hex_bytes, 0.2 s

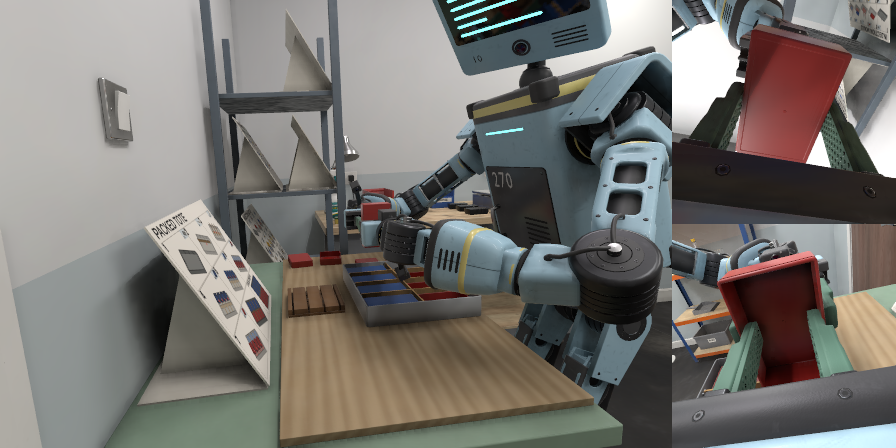R 85 154 912, 13 0 -99, -99 0 -13, 40. L 87 152 896, -14 0 99, -99 0 -14, 64. Base. Camera 344, -1 16 99, 100 5 0

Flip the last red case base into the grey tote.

8008008008008008009798037FB80080080080077E800800800
